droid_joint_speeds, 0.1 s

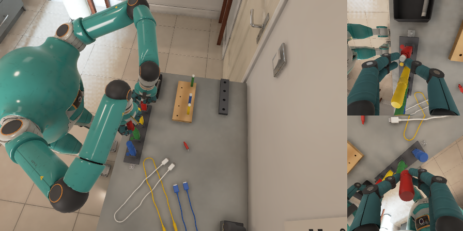R joints 128 63 -63 111 112 -104 -152, 437 -110 189, 0 0 -100, -59 -81 0, 16, tips 0 -17 145, 12 15 146, -12 17 146. L joints 138 52 -91 100 -59 88 74, 441 52 114, -21 4 -98, 98 1 -21, 11, tips 0 7 141, 12 -19 146, -12 -23 147. Torso joints 330. Base. Camera 639 -433 948, -6 46 -89, 99 15 2

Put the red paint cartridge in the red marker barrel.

[0.00, 0.00, 0.00, 0.00, 0.00, 0.00, 0.00, 0.99, 0.000, 0.000, 0.000, 0.000, 0.000, 0.000, 0.000, 0.000, 0.000, 0.37, 0.10, -0.07, 0.03, 0.17, 0.02, -0.02, 0.89, 0.000, 0.000, 0.000, 0.000, 0.000, 0.000, 0.000, 0.017, 0.000, -0.002, 0.000, 0.000, 0.00]
